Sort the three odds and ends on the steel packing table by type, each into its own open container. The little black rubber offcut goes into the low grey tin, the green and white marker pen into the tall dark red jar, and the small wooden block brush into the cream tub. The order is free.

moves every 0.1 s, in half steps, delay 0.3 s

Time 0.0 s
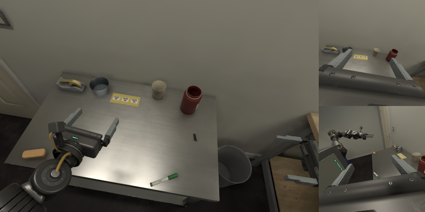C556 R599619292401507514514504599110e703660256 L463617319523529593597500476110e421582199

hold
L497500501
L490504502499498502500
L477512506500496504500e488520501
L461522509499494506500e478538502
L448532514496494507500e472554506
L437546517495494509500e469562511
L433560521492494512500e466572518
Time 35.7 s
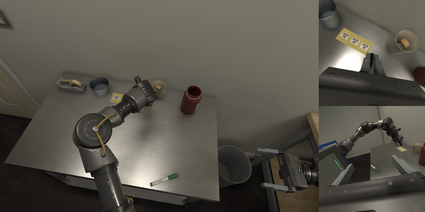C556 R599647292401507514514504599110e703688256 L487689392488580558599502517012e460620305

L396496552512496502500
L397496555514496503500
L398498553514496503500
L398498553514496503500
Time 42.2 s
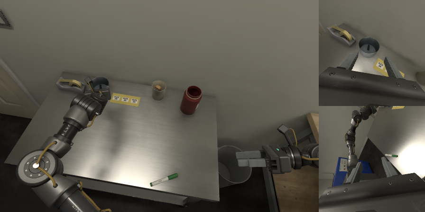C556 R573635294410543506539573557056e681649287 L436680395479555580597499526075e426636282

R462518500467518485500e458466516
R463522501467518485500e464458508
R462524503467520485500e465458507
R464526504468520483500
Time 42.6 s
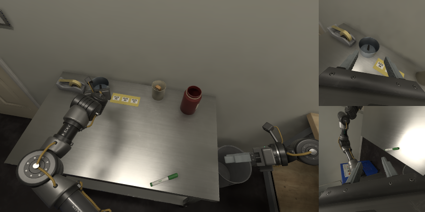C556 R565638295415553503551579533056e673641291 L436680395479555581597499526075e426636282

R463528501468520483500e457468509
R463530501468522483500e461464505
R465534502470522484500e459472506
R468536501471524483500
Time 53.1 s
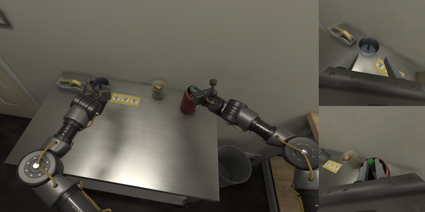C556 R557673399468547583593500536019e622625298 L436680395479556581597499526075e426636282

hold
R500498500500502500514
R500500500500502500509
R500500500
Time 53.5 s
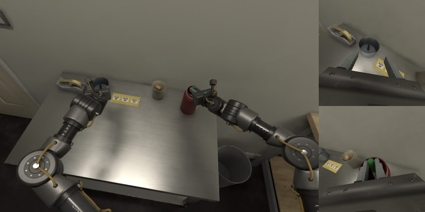C556 R557673398468547583593500536019e622625298 L436680395479556580597499526075e426636282

hold
R502494496
R506486489
R508468480
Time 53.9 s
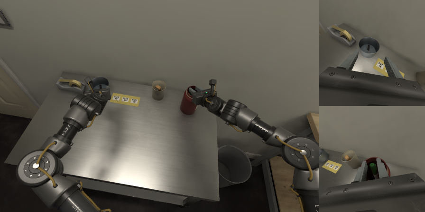C556 R557673398469547583594500535028e622625298 L436680395479556580597499526075e426636282

R512452468
R519438456500500500540
R523434442500500500540
R527438431500500500540
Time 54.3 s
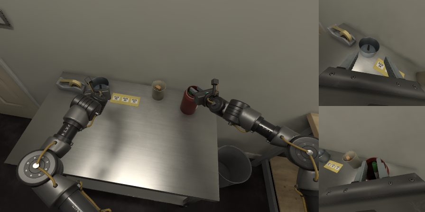C556 R558669396469546583594500535028e624622297 L436680395479556580597499526075e426636282

R532450422500498500540
R532466426500500500529e550446465
R525478439
R516490456498500499500
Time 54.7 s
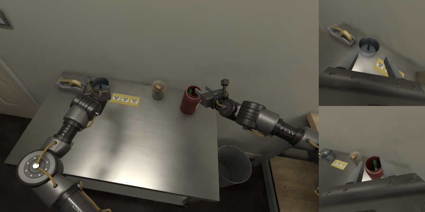C556 R563656383469546583594500535054e632610291 L436680395479556581597499526075e426636282

hold
hold
hold
R500500500
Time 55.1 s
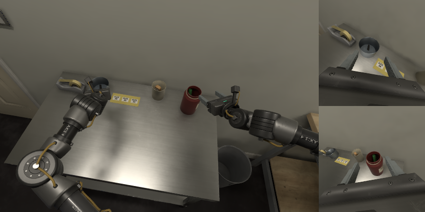C556 R567652372469546583594499535075e641601285 L436680395479555581597499526075e426636282

hold
hold
hold
hold
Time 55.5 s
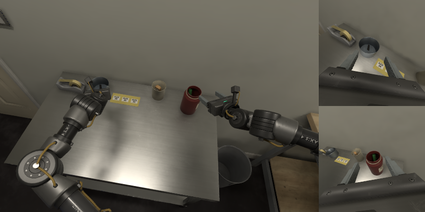C556 R567652372469546583593500535075e641601285 L436680395479556580597499526075e426636282

hold
hold
hold
hold
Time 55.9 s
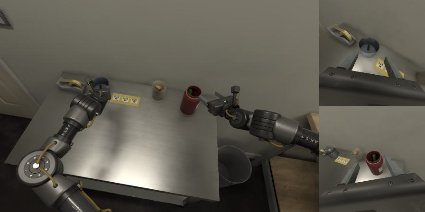C556 R567652372469546583593500535075e641601285 L436680395479556580597499526075e426636282

hold
hold
hold
hold
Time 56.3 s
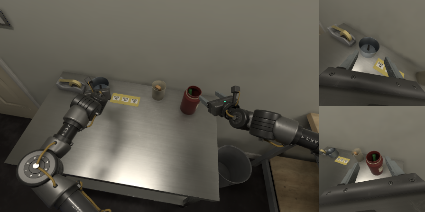C556 R567652372469546583593500535075e641601285 L436680395479556581597499526075e426636282

done
